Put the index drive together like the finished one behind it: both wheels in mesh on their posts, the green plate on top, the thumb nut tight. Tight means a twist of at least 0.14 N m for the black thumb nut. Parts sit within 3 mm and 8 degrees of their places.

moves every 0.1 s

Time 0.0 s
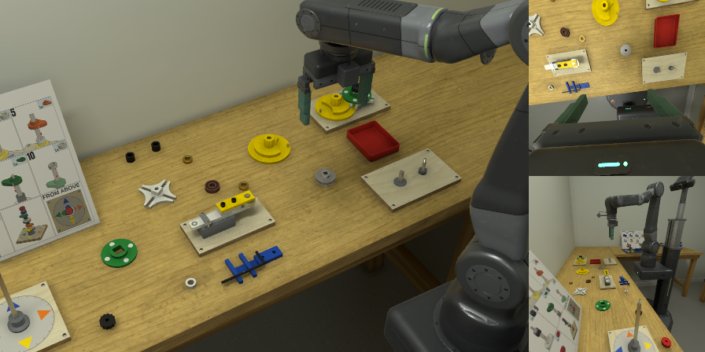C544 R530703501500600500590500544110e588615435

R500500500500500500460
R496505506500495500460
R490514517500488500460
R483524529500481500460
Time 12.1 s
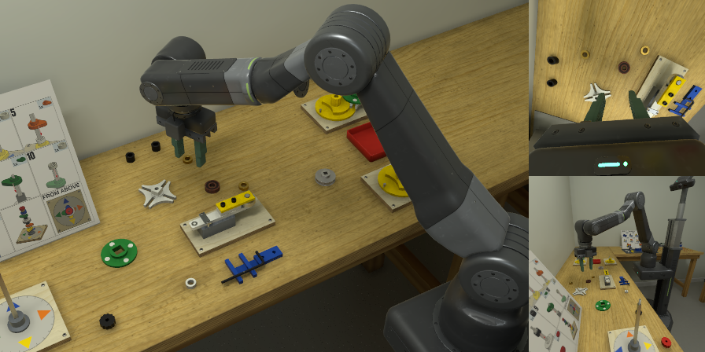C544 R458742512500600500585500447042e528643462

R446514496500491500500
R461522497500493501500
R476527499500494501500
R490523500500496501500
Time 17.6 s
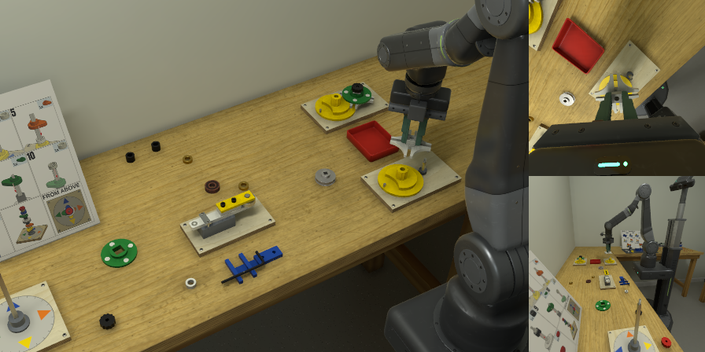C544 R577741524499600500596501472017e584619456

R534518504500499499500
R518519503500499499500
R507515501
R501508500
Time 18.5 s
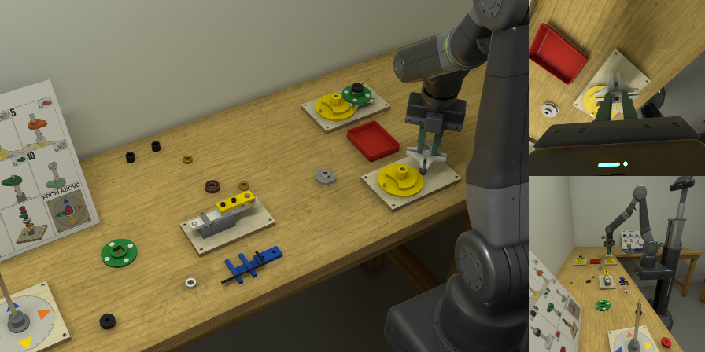C544 R583749524500600500596500473017e584621464

R500506499
R500507500
R500507500
R500507499
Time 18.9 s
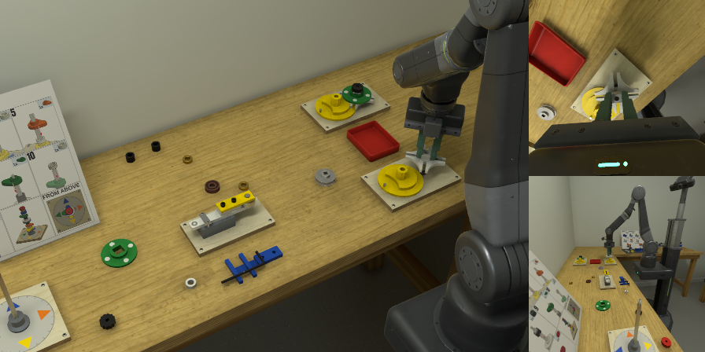C544 R583752524500600500596500473017e584622466

R500506499
R500505499
R500506499
R500508500
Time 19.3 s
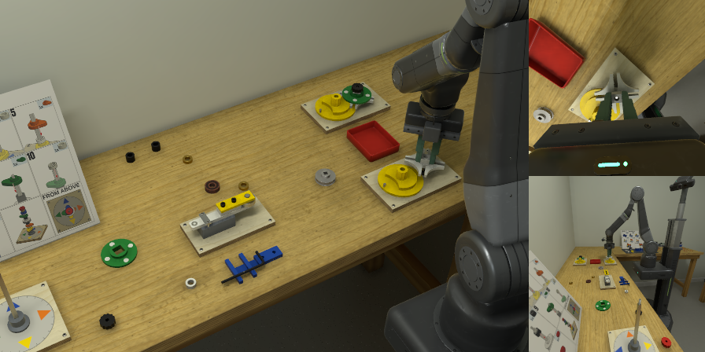C544 R583755524500600500596500473017e583623469

R500508500
R501506500
R501505500
R500504500
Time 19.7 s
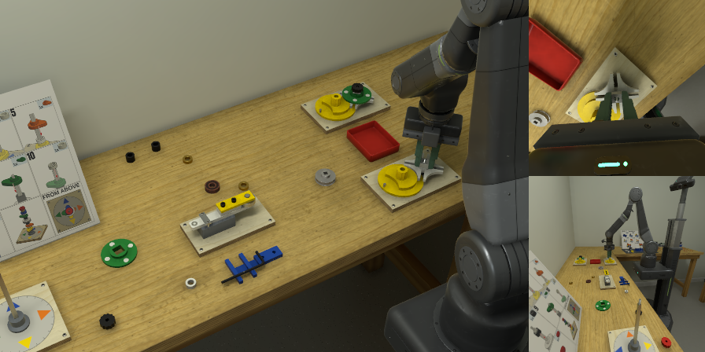C544 R583758524499600500596500473017e582624471

hold
hold
hold
R501500500500500500535
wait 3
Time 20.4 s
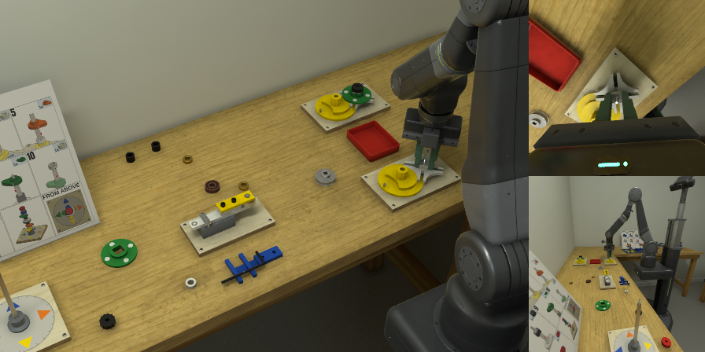C544 R583759524500600500596500473023e582624472

hold
hold
hold
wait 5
R499500499
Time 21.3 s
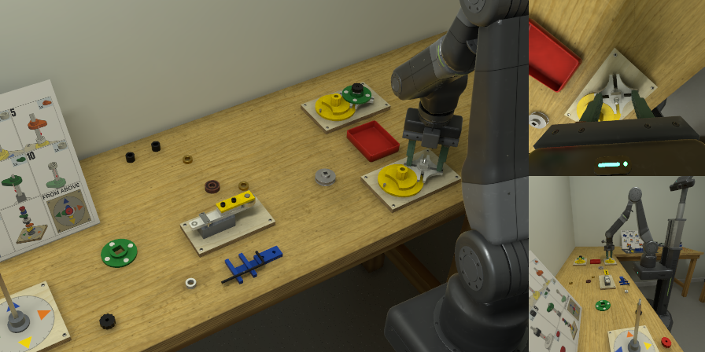C544 R584759525500600500596500473052e582624472

hold
hold
hold
R500483499
R497467498
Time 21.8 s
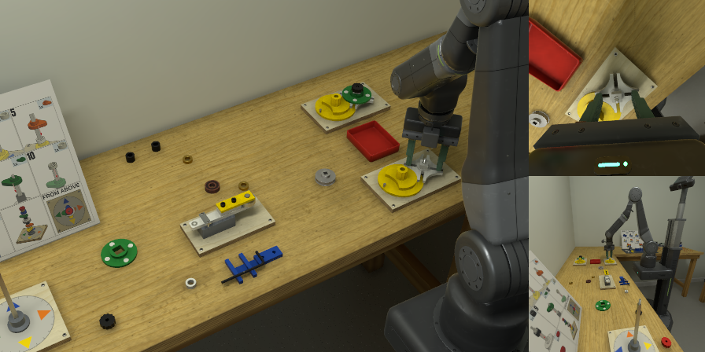C544 R583757525500600500596500473052e582623470

R484460493500498500500
R467461488500496500500
R452473483500495500500
R443488480500495500500
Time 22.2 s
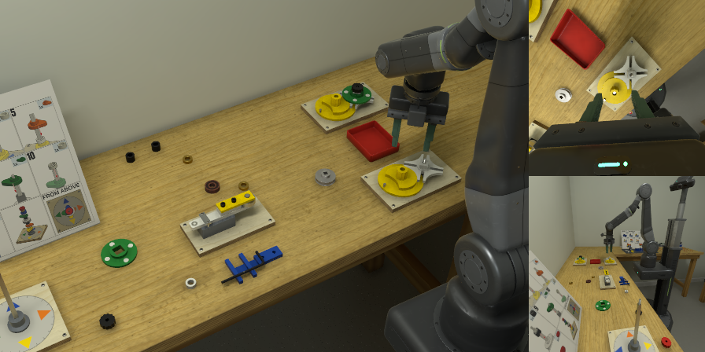C544 R570741520500600500597500478052e583618454

R440497479500495500500
R439500478500495500500
R439500478499494501500
R439500479499494501500
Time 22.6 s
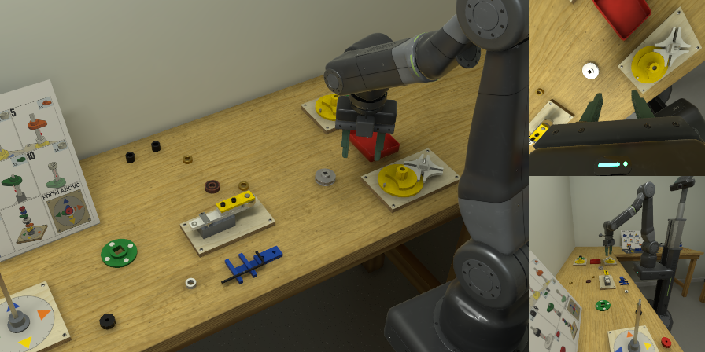C544 R544740511501600500599499486052e575619451

R439501479500495501500
R438501478500495501500
R439501478499495501500
R439501479499494501500
